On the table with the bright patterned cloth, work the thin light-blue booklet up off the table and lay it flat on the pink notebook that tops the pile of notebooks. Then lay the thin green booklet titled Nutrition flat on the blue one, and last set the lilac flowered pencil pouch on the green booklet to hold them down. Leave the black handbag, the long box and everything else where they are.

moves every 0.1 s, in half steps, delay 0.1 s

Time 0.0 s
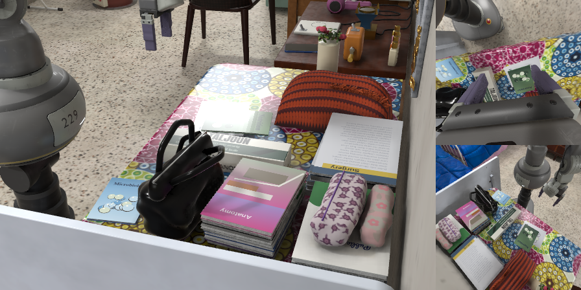C532 R454630595500600500532500595094e412503569

hold
R500504487498500501500
R500512464494498501490
R503526429488498503500
R504540395482496504493
R505548370477496507500
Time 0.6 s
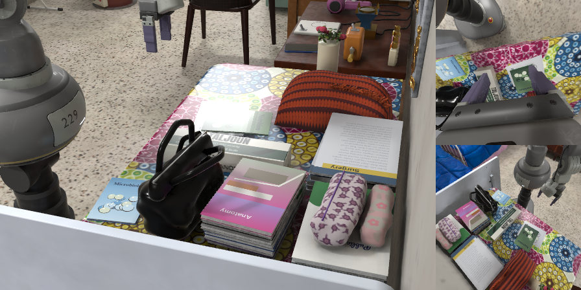C532 R454632591499600498531502595084e413503569

R505554355475496508494
R503554352473494509500
R502556350473494509494
R498556350470494508500
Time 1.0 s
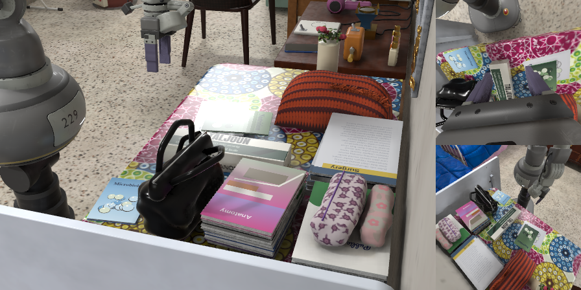C532 R455640571496599486529515595071e420507568

R490556353470496508495
R480556356470496506500
R471556358468498507500
R462558358468498507500
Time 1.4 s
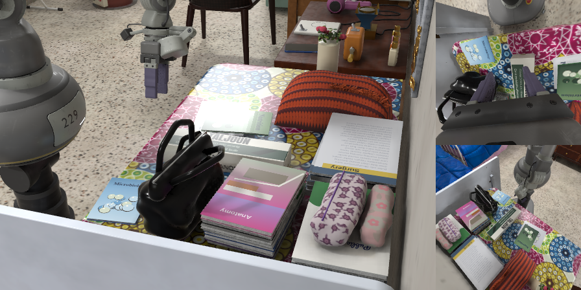C532 R454649548492595472525530592060e429514569

R454558360466498508491
R448558363466498508500
R444558363466498508494
R444558367466498508500
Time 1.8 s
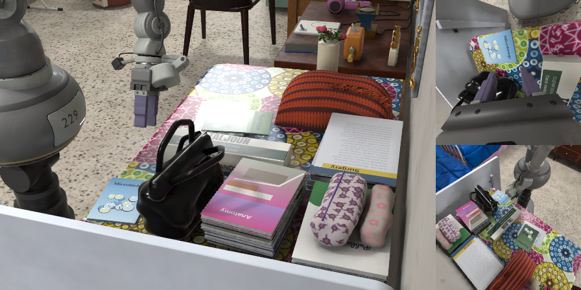C532 R448658527488589456523546586051e439526577

R445558369466498508500
R453562382470498506500
R466568403474498506500
R484572430481500503500
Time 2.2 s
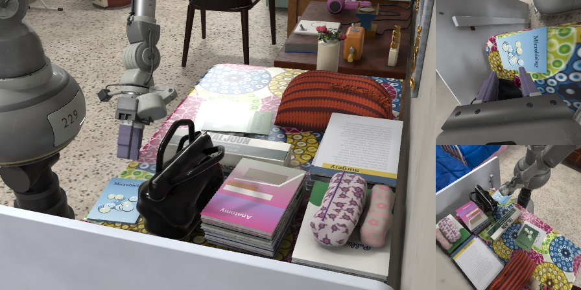C532 R439668506484580442520560577045e450550587

R497576457
R507568479
R509554491
R507534496
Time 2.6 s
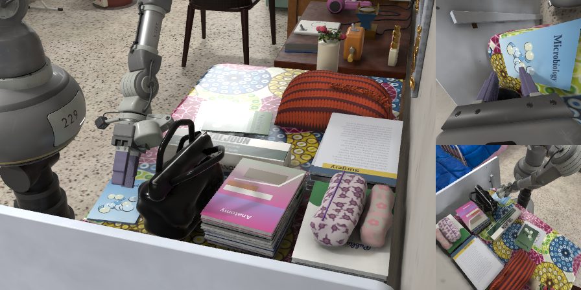C532 R438679497483574436519567572045e454570589

hold
hold
hold
hold
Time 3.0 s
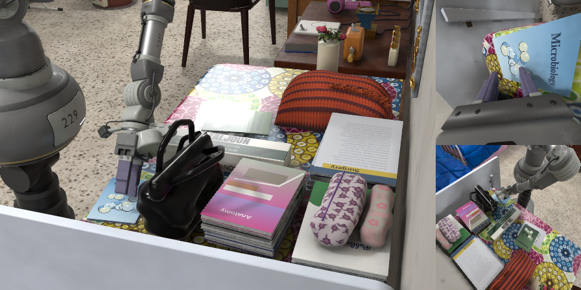C532 R439683497483574435519567572045e455575589

R500502500
R500506500
R500512500
R499514503
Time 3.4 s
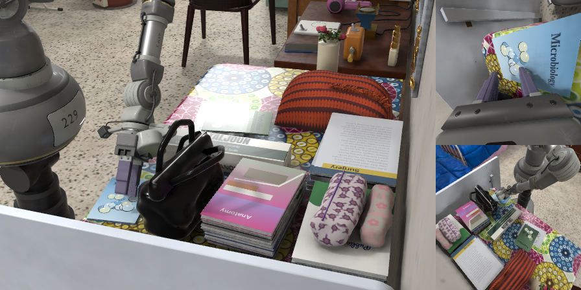C532 R439683497483574435519567572045e455575589

R495512509
R491506518500502500500
R484504530500506500500
R478504542500508500500
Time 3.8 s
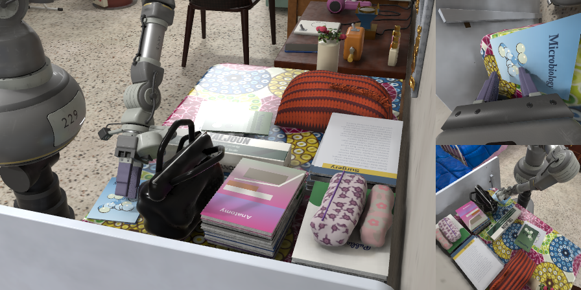C532 R438685498483574435519567572044e455576590

R473504549500510500500
R472504552501510502500
R474504546
R481504538503508501500
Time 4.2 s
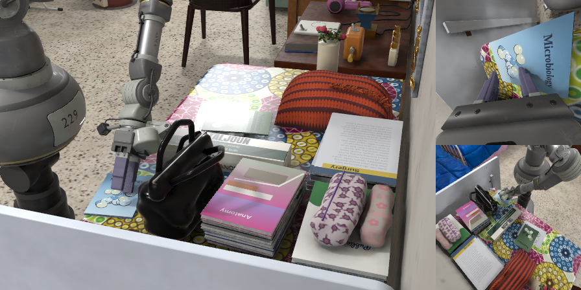C532 R435685504480574436523567570044e453575593

R486504527
hold
hold
hold
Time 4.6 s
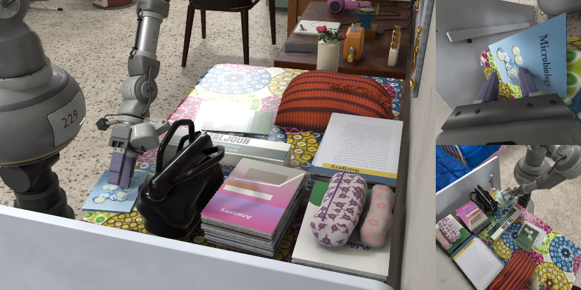C532 R432685509478574437525567570044e452573595

hold
R498492510498500501500
R495482522496498502500
R488476553491496504500
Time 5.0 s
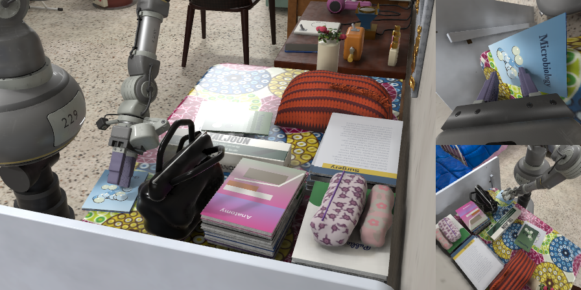C532 R432685509478574437525567570044e451572595

R478476582483494506500
R471488604477492507500e421502606
R467500610473492509500e415518604
R470514602471492510500e422532590
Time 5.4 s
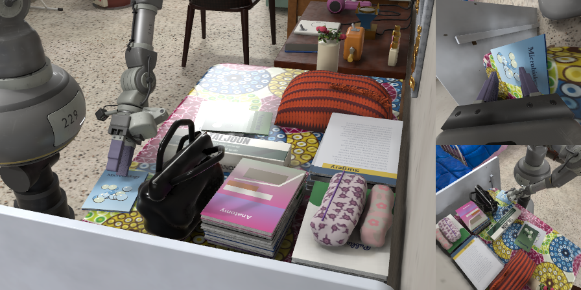C532 R430682519478569431521572566045e444570606

R473524591473494509500e436538569
R479524571478496506500e454536547
R484520550485498505500e470526530
R491512527e482516518
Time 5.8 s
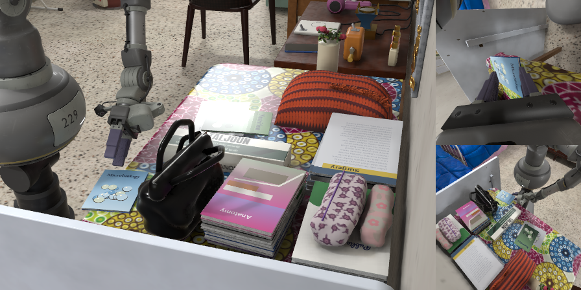C532 R426684534478558421516582555045e432575619

R495506513
hold
hold
hold
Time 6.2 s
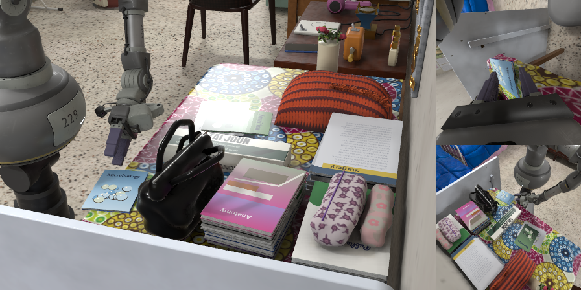C532 R425686538478554419514584552045e430577621

R498504492
R497510484
R491518469
R489526459
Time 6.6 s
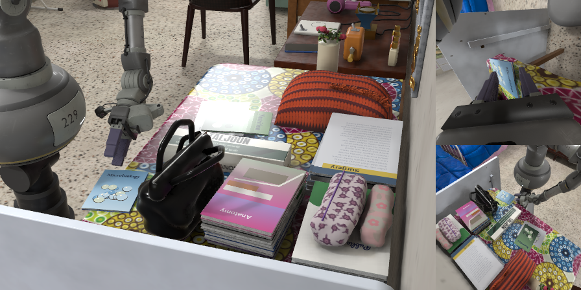C532 R424686537478554419514584552045e430578621

R485530452
R485530452500500500487
R490514462
R492496475500500500460
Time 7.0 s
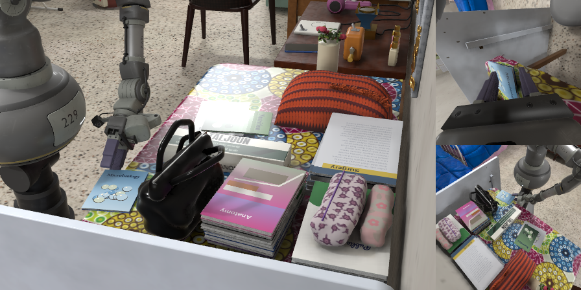C532 R422691530477554419514584552045e432585619

R497478488500500500460
R497470495500500500463
R499474498
hold
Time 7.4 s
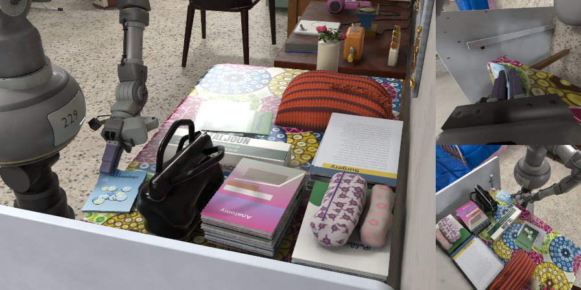C532 R421688527477553419515585551007e432585619

hold
hold
hold
hold
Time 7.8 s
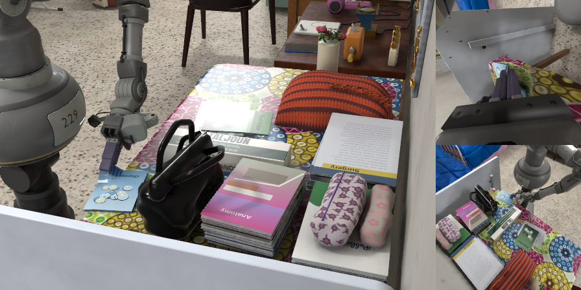C532 R421687527477554419514584552005e432583619

hold
R507484501
R515464504
R529438515
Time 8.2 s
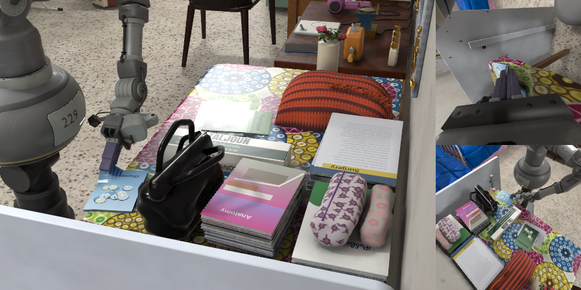C532 R422687527477554419514584552005e432583619

R540418527
R553406550
R561402570
R567402587
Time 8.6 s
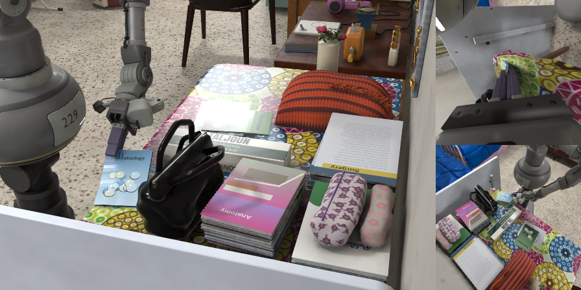C532 R427676531477555419514584553005e432570618

R571402594
R570402597
R574404595
R576408587
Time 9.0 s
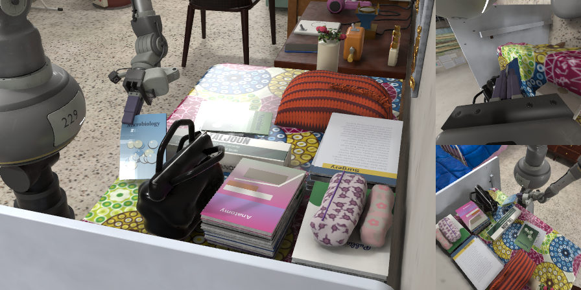C532 R438661544478555419515584553005e428551616

R583416573
R594426552498502501500
R605438528
R617450503497504499500
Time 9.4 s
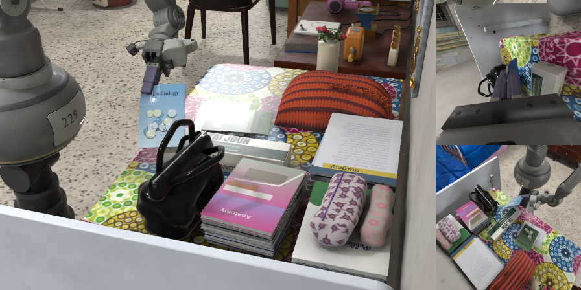C532 R450648557477555420514584553005e425541612

R626462480497506499500
R634470463497506499500
R639476452497506499500
R643478446499506498500
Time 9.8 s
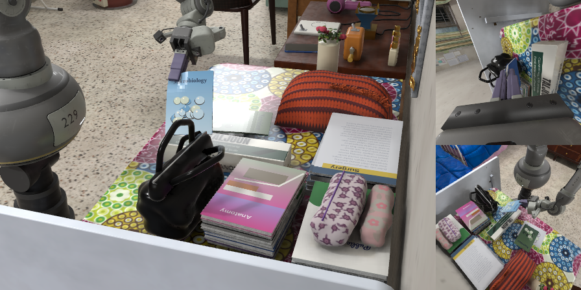C532 R468641556475554420516584552005e432542607

R644480443499506498500
R643480441499506498500
R637480439498506501500
R625482432497506499500
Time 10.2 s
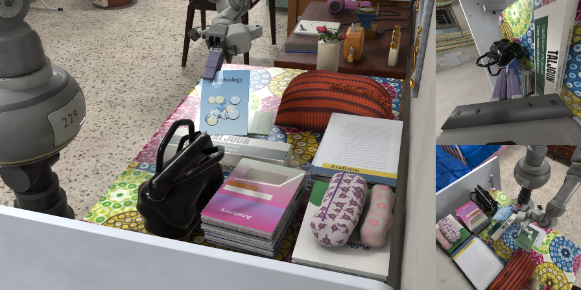C532 R490638548471554421518584551005e444550597

R609486422496506500500
R583492406496508500500
R558496391495508503500
R532500375495510503500
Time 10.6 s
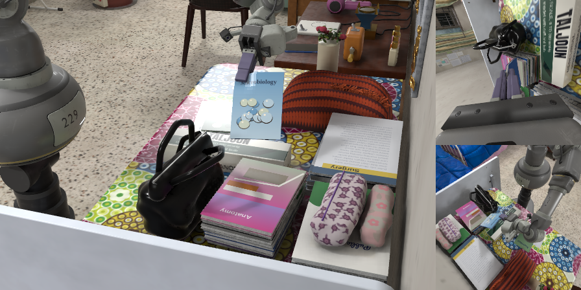C532 R508635537468553421520585549005e454562586

R511502363493510504500
R497504363492508502500
R489504374492508502500
R490502402494506501500
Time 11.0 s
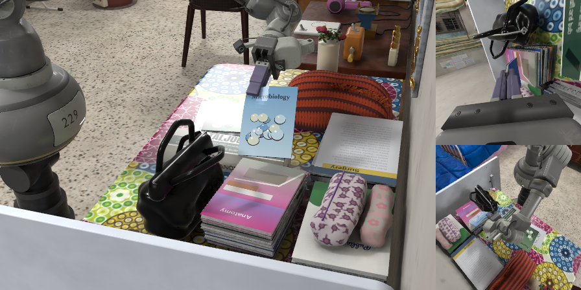C532 R512636517463550422521587545005e459568574

R492502430
hold
R497500481498500501500
hold
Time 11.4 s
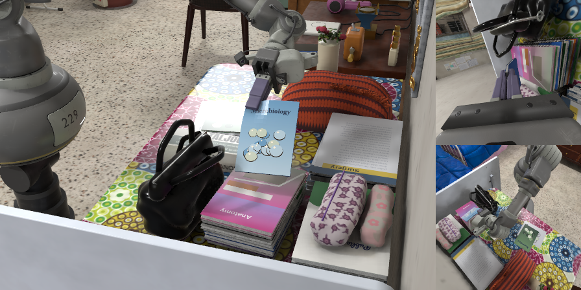C532 R511636504460548422521588543005e461569568

hold
hold
hold
R497516495
